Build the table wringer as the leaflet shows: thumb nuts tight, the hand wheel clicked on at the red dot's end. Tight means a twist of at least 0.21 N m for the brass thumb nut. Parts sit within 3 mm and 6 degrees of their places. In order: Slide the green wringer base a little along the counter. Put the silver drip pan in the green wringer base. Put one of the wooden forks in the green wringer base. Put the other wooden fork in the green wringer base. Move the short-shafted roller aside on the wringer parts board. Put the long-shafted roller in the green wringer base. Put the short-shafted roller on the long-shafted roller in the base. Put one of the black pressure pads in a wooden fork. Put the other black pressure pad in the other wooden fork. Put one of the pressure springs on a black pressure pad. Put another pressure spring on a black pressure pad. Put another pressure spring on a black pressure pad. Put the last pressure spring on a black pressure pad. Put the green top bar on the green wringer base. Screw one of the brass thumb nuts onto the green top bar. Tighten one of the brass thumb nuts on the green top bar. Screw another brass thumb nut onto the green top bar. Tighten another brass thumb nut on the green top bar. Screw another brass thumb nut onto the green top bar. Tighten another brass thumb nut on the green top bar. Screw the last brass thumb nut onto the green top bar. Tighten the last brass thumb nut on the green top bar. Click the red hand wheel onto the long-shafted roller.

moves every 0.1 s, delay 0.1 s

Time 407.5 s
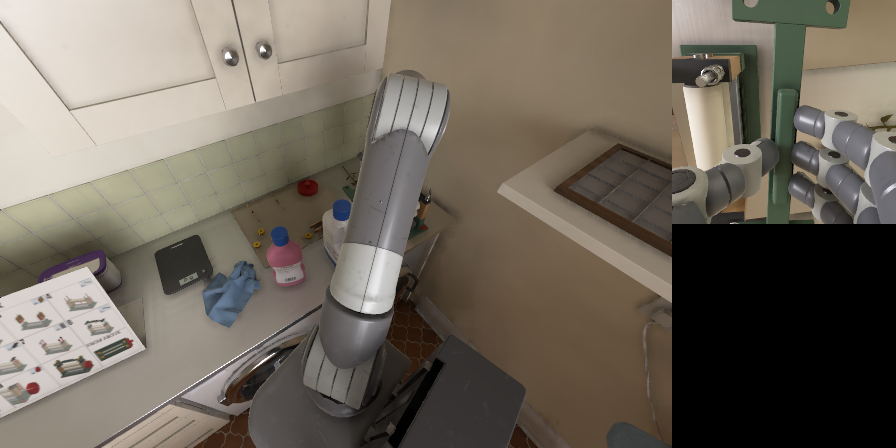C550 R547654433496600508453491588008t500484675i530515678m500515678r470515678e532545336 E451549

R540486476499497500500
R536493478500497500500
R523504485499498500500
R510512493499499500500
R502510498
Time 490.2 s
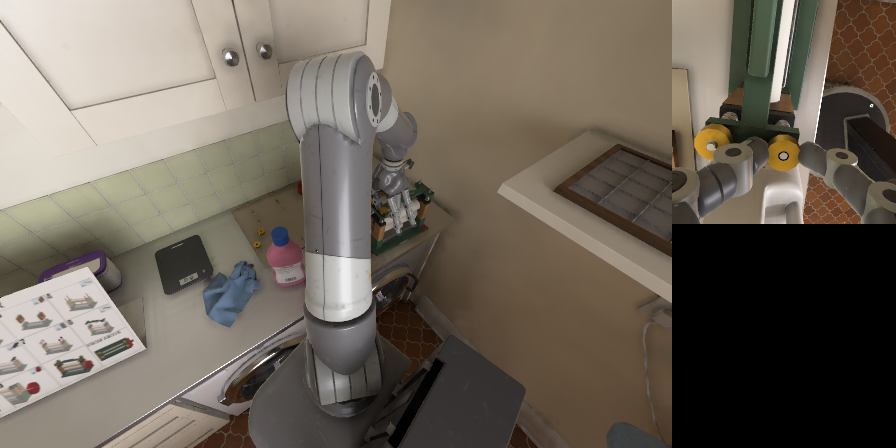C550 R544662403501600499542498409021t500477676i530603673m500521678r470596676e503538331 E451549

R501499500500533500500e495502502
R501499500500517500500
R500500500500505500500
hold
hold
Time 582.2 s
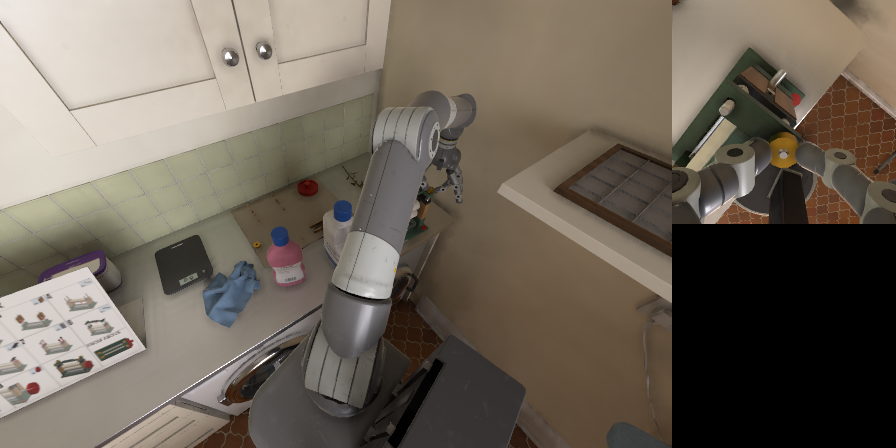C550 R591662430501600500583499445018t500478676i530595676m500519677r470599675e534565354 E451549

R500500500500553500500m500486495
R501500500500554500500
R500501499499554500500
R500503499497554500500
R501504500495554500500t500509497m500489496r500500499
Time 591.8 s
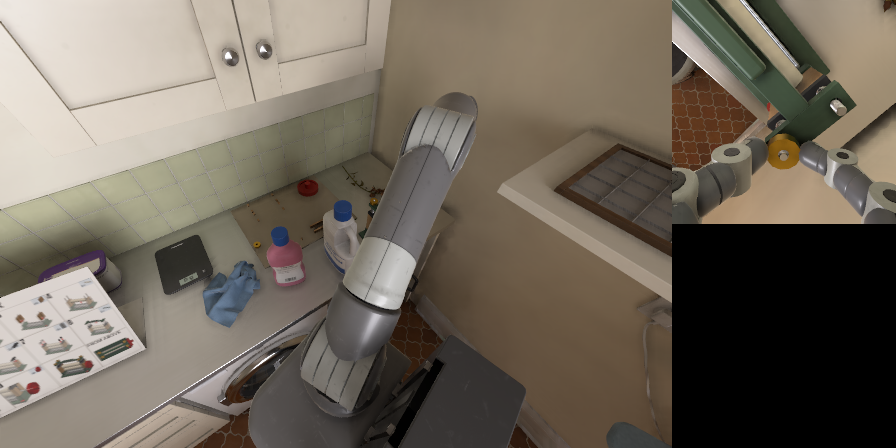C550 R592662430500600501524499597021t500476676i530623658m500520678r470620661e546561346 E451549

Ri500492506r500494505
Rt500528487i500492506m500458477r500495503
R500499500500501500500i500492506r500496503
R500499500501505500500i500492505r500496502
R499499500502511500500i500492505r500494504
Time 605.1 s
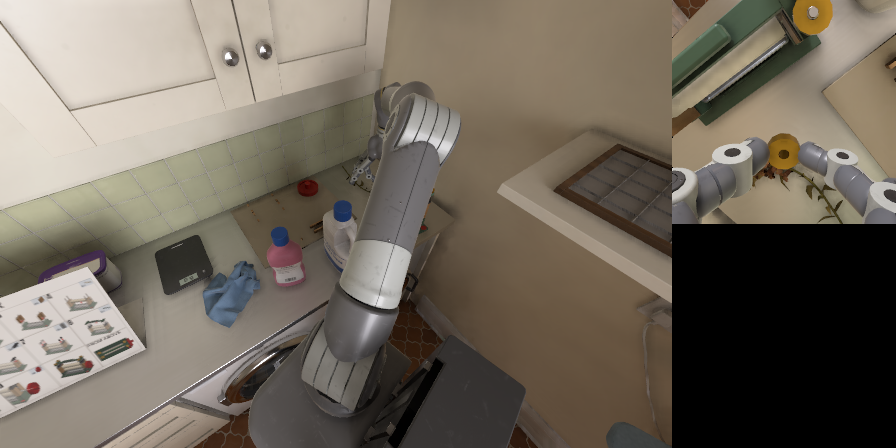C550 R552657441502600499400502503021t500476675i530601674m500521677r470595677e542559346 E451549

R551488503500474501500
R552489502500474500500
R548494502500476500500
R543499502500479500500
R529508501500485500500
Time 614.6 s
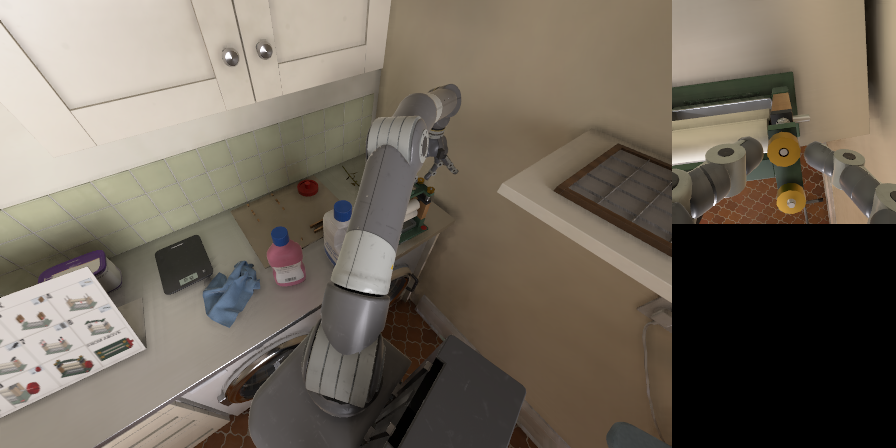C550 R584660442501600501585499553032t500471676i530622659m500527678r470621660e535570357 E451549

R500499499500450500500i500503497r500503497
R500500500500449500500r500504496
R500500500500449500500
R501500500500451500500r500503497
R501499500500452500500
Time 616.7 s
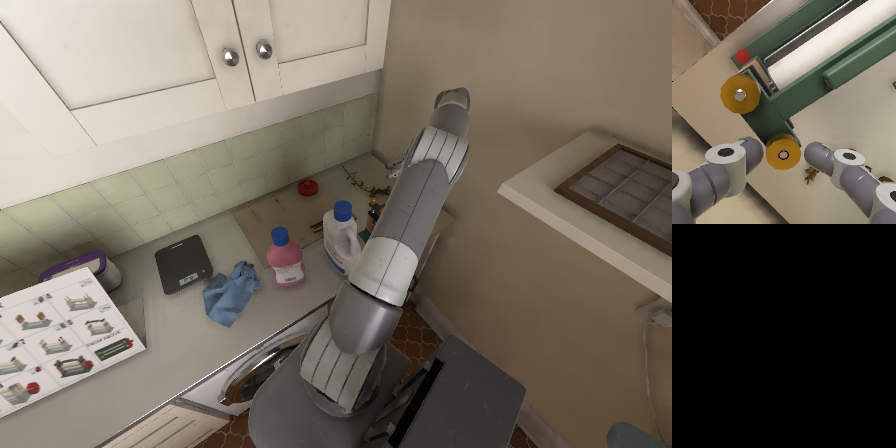C550 R585662443493600500401493509032t500471676i530625656m500527678r470625657e551574353 E451549

R500500500500503500500t500510500
R500499500500506500500t500505500m500495500
R499499500500509499500t500498500m500495500
R498499500500517498500t500504499i500498502m500494498r500499501
R498499500499526497500t500509497i500493506m500489496r500493506e495492498
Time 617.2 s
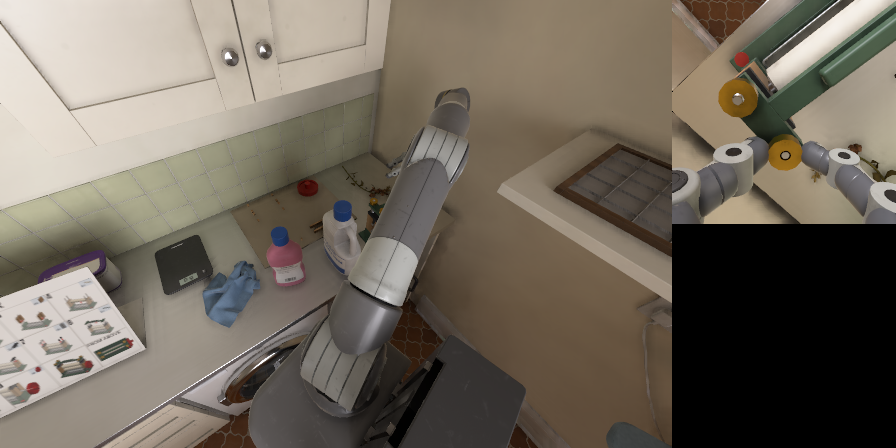C550 R585662443494600501402494521024t500475676i530625657m500522679r470625657e550573352 E451549

R499499499498536497500t500513496i500493506m500485494
R500500500499543498500t500512496i500492506m500485495r500492506
R499500500499547498500i500492506m500485494r500492506
R499499500499548499500i500492506r500492506
R499500500500548500500i500492505r500492505
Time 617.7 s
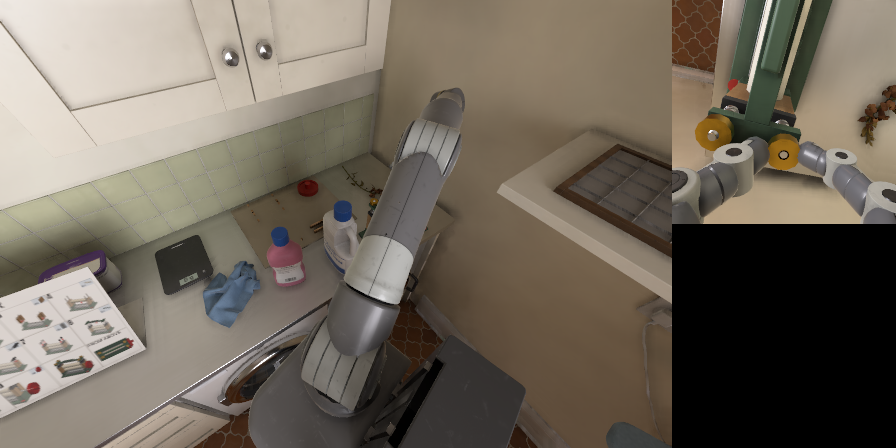C550 R585662442499600501445499583021t500477676i530614665m500520678r470614665e545570354 E451549

R499500500500549500500t500512496i500492505r500492505
R499500500500549500500i500492505r500492505
R499500500500550500500i500492505r500492505
R499500500500551500500i500492505r500492505
R499500501500551500500
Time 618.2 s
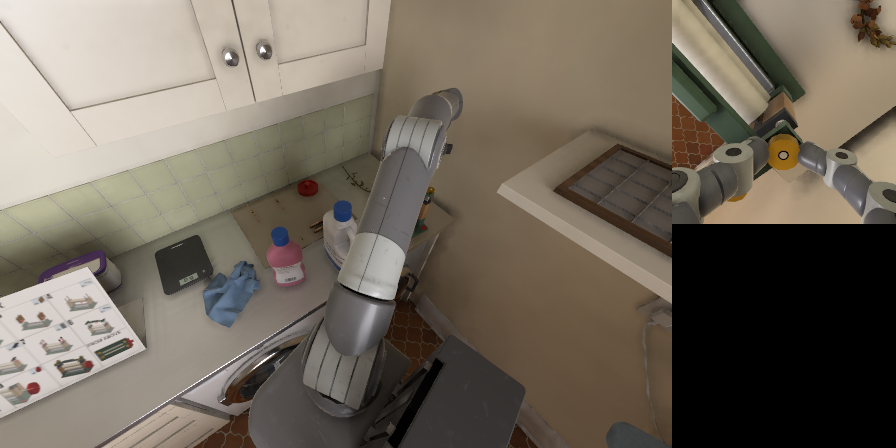C550 R585662442500600501537499593021t500477676i530602673m500520677r470602673e538569356 E451549

R499500501500550500500
R499499501500550500500
R499499501500551500500i500500499r500500499
R499499501500552500500
R499499501500553500500i500499500r500499500
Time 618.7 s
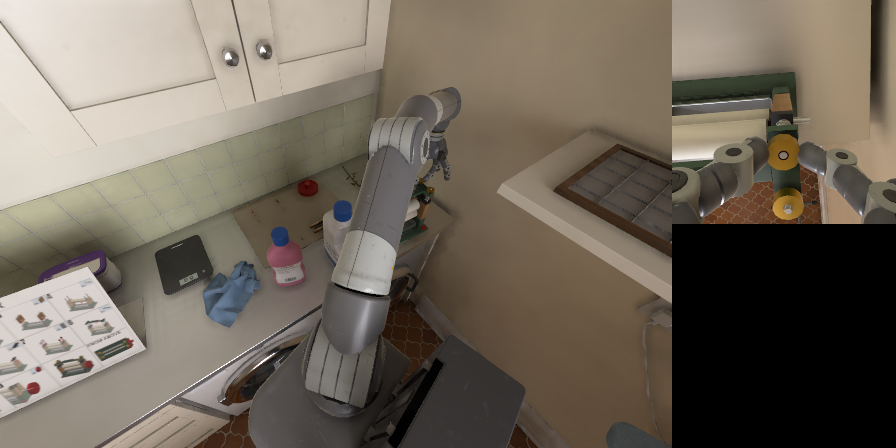C550 R584662442501600500598499521021t500477676i530597675m500521678r470597675e533572359 E451549

R499499501500554499500i500497501r500497501
R499499501500554499500
R500499501500553500500
R500499501500553500500
R500500501498553498500
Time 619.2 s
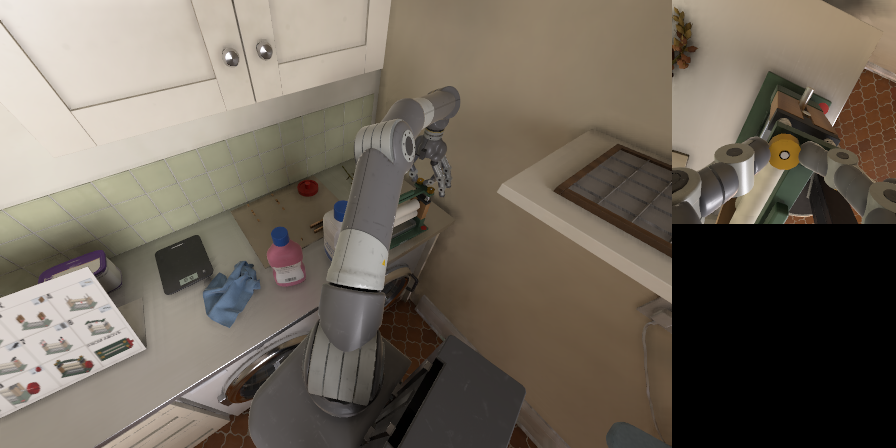C550 R583662443501600499567499426021t500477676i530595676m500521678r470595676e528577363 E451549

R500500502495553498500
R501500502495554499500
R501500501496554500500
R501500499498553500500
R501500499499552500500
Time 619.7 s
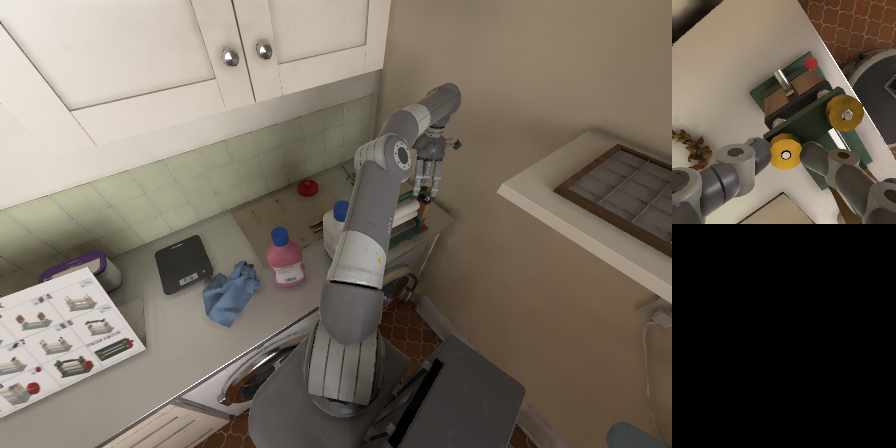C550 R584662444498600492470491405021t500478676i530595676m500522678r470595676e532589367 E451549

R501500499500544501500
R500500499500534501500
R500500499500519500500
R499500499
hold
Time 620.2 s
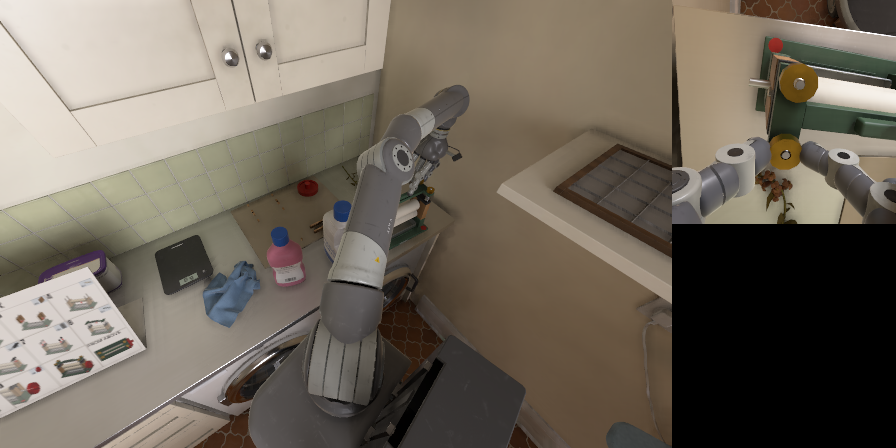C550 R585662444493600495420491440021t500478676i530595676m500522678r470595676e531589368 E451549

hold
R499499499500498500500t500508497m500486495
R499498499500495500500t500503499m500495499
R499497499501486499500t500499500m500501500
R499495499503476497500t500498500m500502500
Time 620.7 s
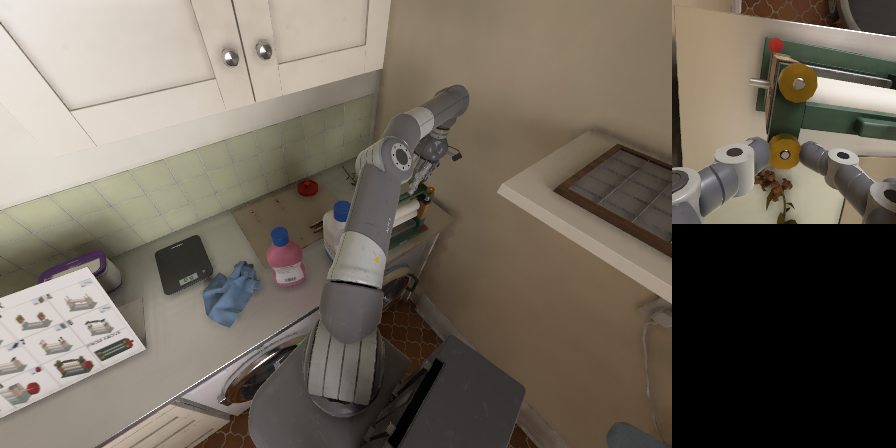C550 R585662443494600494424492436022t500477676i530595676m500522678r470595676e530588367 E451549

R498494499504463497500t500497500m500503500
R499495499504452497500t500496500m500504500
R500498499503447499500t500495500i500514493m500503500r500514493
R500500500501446500500i500520489r500520489
R500500500500447499500t500498500i500520488r500520488
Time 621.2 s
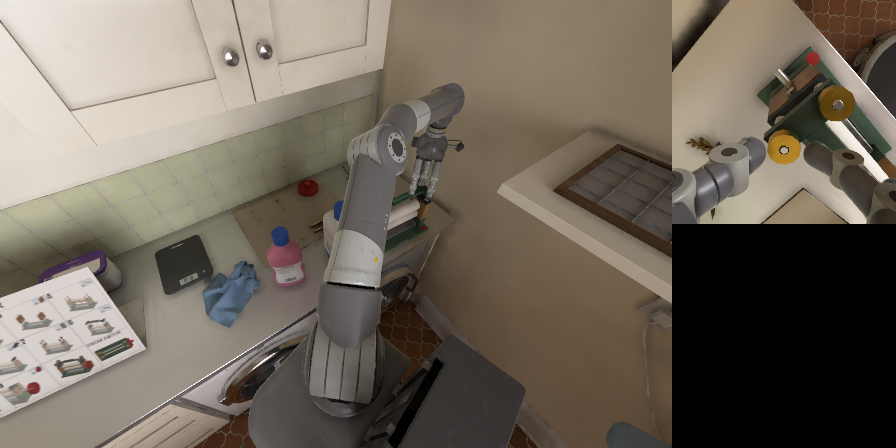C550 R584660443500600499497499400032t500472676i530602673m500527678r470602673e527579365 E451549

R500499500500447499500i500516489r500516489
R499499500500447500500i500511491r500511491
R500500499500447500500i500507494r500507494
R500500499500447500500
R500500500500447500500i500502498r500502498
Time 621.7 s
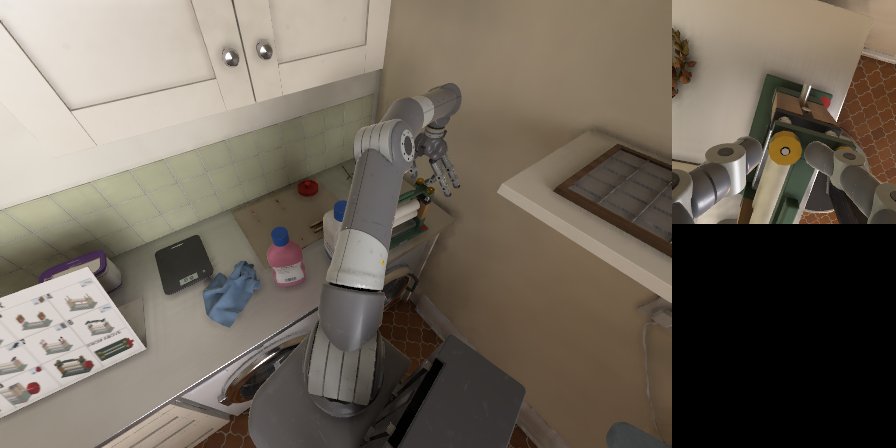C550 R583660443501600500584499446033t500471676i530623658m500527678r470623658e529574361 E451549

R500500500500447500500
R500500499500447500500
R499499500500448500500
R499499499500450500500
R500499499500450500500e514495492
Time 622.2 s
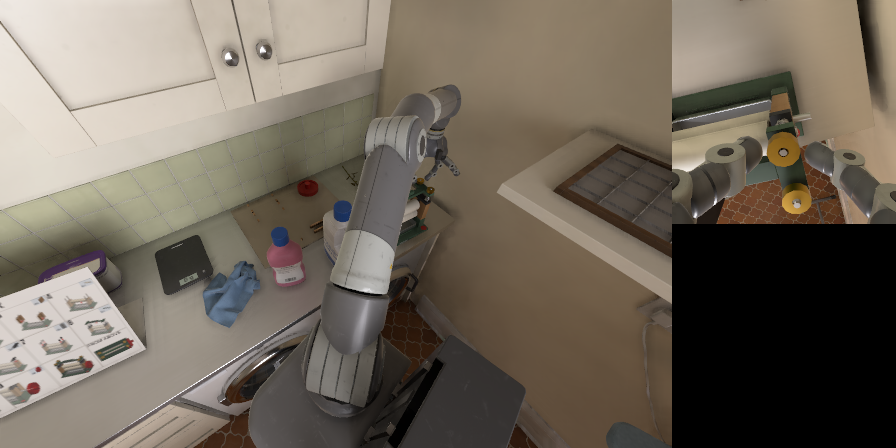C550 R584660442501600501590499544033t500471676i530624657m500527678r470624657e534570357 E451549

R501499499500450500500
R501500500500450500500
R500500500500450500500
R499500500500450500500
R500499500500451500500
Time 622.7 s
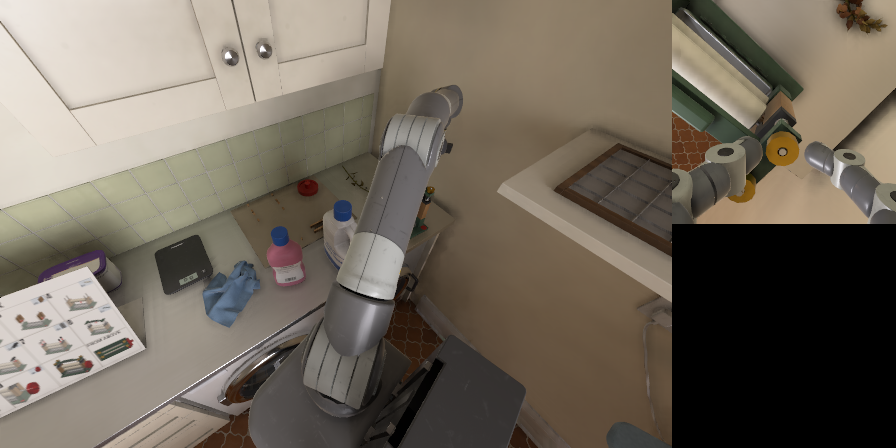C550 R585660442500600502513498599033t500471676i530624657m500527678r470624657e541568354 E451549

R501499500500452500500
R500500500499452500500
R500501500499452500500
R500501500500452500500
R501500500500453500500
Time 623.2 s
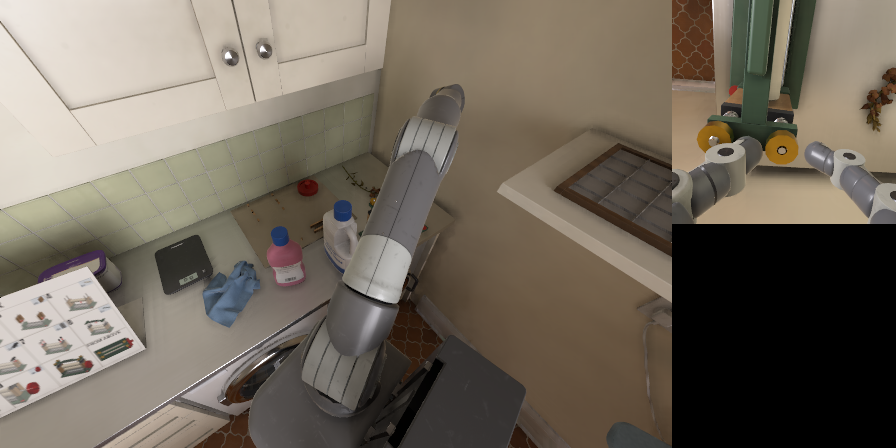C550 R585660442499600500428499569033t500471676i530624657m500527678r470624657e547570352 E451549

R500501499500460500500
R500503500500468501500
R500504500500478502500
R501504500501487503500
R501503500501494504500
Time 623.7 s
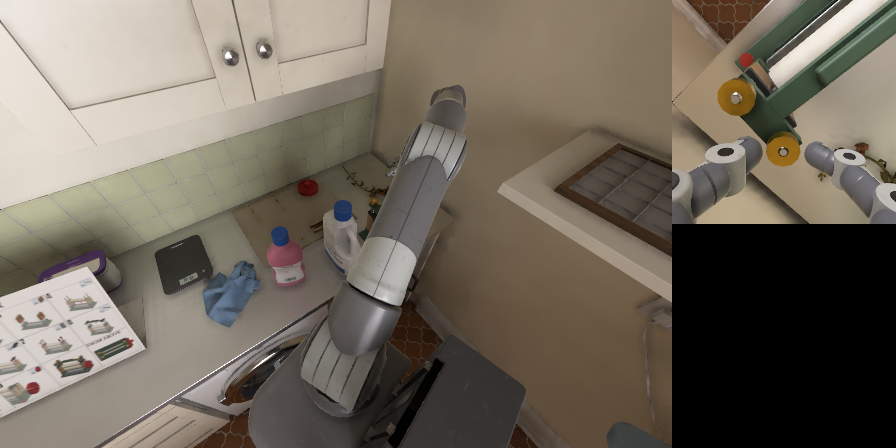C550 R585661443497600500401497513033t500471676i530624657m500527678r470624657e550573352 E451549

R500501500500497504500
R500500500500499502500
hold
hold
R500500499500501500500t500506500m500494500
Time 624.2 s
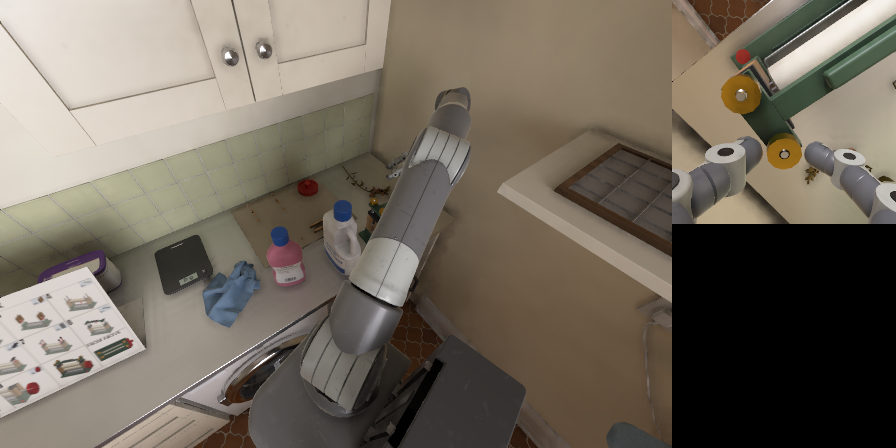C550 R585662443493600500401493509033t500471676i530624657m500527678r470624657e552575353 E451549

R500500500500503500500
R499500500500506499500t500506500
R499499500500509498500t500506500m500499500
R499499500500517498500t500503499m500496499
R499499500499526497500t500506497i500496504m500490496r500496504
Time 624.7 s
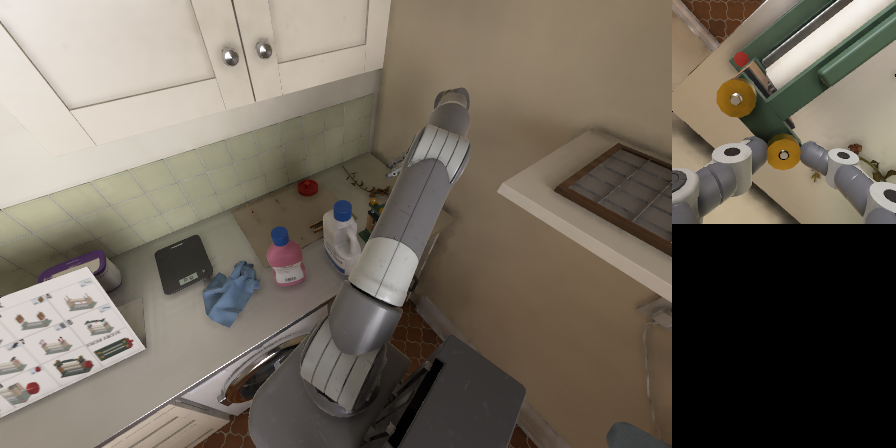C550 R585662443495600501402494521024t500476677i530624657m500523679r470624657e550572352 E451549

R498499500498535497500t500510496i500493506m500483494r500493506
R498500499498543498500t500512496i500493506m500483494r500493506
R499499499499547499500i500492506r500492506
R499499499500548499500i500492506m500485495r500492506
R499500499500549500500i500492506m500484494r500492506
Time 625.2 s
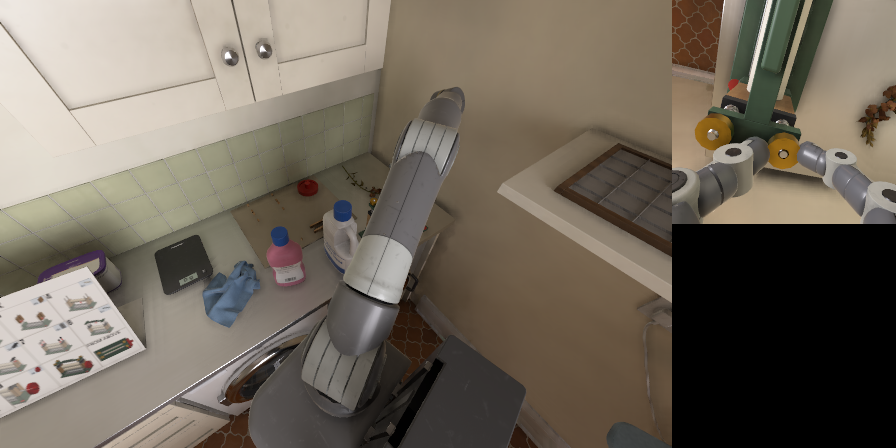C550 R585662442499600501444499583020t500477676i530616664m500520678r470616664e544570353 E451549

R499500499500549500500i500492505r500492505e493496501
R498499500500549500500i500492505r500492505
R498499500500550500500i500492505r500492505
R498500500500550500500i500492505r500492505
R498500501500551500500
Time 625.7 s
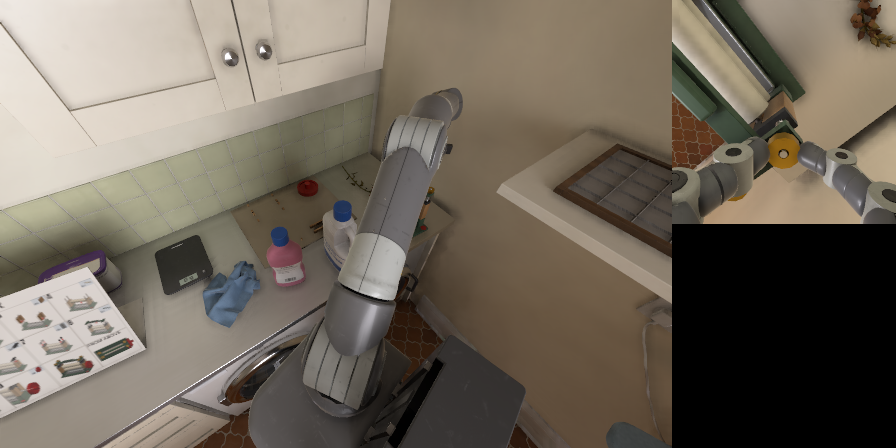C550 R585662442500600501536499593021t500477676i530604672m500520678r470604672e539569355 E451549

R498499501500551500500
R498500501500551500500
R498500501500551500500
R499499502500552500500
R499499502500553500500
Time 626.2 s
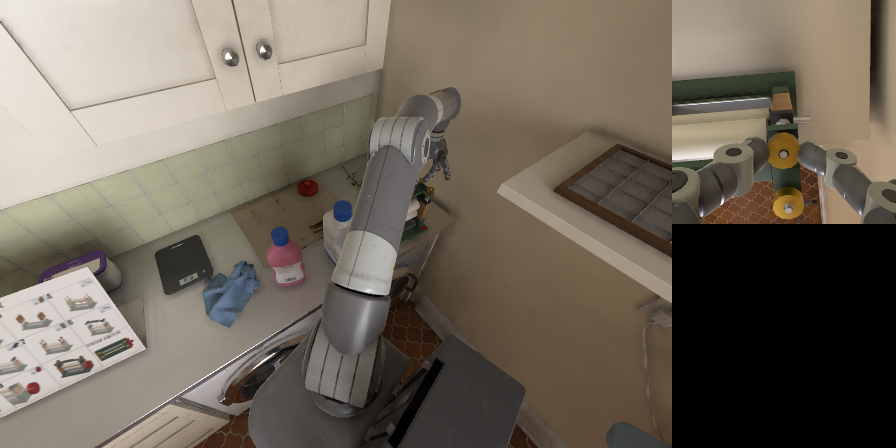C550 R584662442501600500598499521021t500477676i530599675m500520678r470599675e533572359 E451549

R499500502500553500500
R500499502501553500500
R500499502500553499500
R500499502499554499500
R500500502498554498500
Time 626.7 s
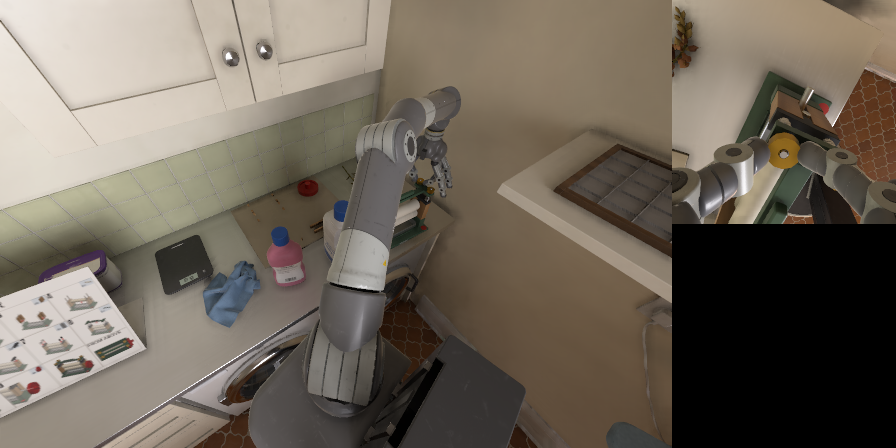C550 R584662443501600499568498426021t500477676i530599675m500521678r470599675e529577363 E451549

R501500502496553498500
R501500502495553499500
R501500501496554500500
R501500500498554500500
R501500499499552500500
